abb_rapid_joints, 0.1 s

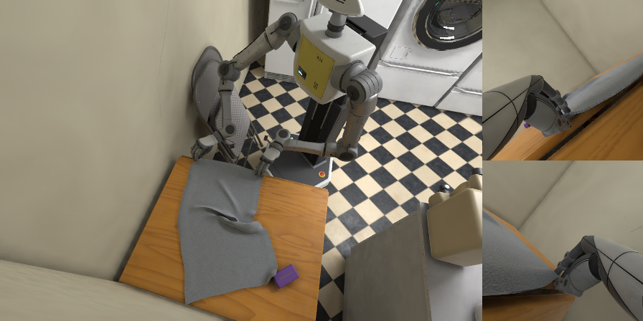R joints 47 30 -88 74 -43 -60 125, 733 -76 773, 70 5 -71, 71 5 71, 5, tips 16 37 135, 25 58 136, 6 58 136, -11 59 132. L joints -7 14 -45 100 -79 -72 93, 490 172 775, 63 33 -71, -62 -33 -71, 5, tips 16 -37 135, 25 -60 136, 6 -56 136, -11 -58 132. Torso joints 724. Camera 846 659 1889, -24 -46 -86, -87 49 -2
T_ROB_R: MoveAbsJ [46.7,30.5,-88.2,74.0,-42.6,-60.1,124.8], vmax, fine, tool0;
T_ROB_R: g_MoveTo 4.8;
T_ROB_R: Set_thumb [16.3,37.0,134.6];
T_ROB_R: Set_index [25.1,58.4,136.2];
T_ROB_R: Set_middle [6.3,57.7,135.7];
T_ROB_R: Set_ring [-11.0,58.5,131.5];
T_ROB_L: MoveAbsJ [-7.4,13.5,-45.3,100.2,-78.8,-71.6,92.5], vmax, fine, tool0;
T_ROB_L: g_MoveTo 5.3;
T_ROB_L: Set_thumb [16.2,-36.6,134.5];
T_ROB_L: Set_index [24.7,-59.7,135.6];
T_ROB_L: Set_middle [6.2,-56.5,135.8];
T_ROB_L: Set_ring [-11.0,-57.6,131.6];
Set_torso [724.4];

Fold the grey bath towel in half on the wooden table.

T_ROB_R: MoveAbsJ [46.5,30.4,-88.2,73.9,-42.9,-60.2,125.0], vmax, fine, tool0;
T_ROB_R: g_MoveTo 0.0;
T_ROB_R: Set_thumb [17.3,43.0,134.1];
T_ROB_R: Set_index [25.1,51.4,134.8];
T_ROB_R: Set_middle [6.3,51.7,135.2];
T_ROB_R: Set_ring [-11.0,53.1,131.5];
T_ROB_L: MoveAbsJ [-7.6,13.5,-45.4,100.0,-79.1,-71.7,92.8], vmax, fine, tool0;
T_ROB_L: g_MoveTo 0.0;
T_ROB_L: Set_thumb [17.2,-41.5,134.5];
T_ROB_L: Set_index [24.7,-54.2,135.6];
T_ROB_L: Set_middle [6.2,-51.0,135.8];
T_ROB_L: Set_ring [-11.0,-52.0,131.6];
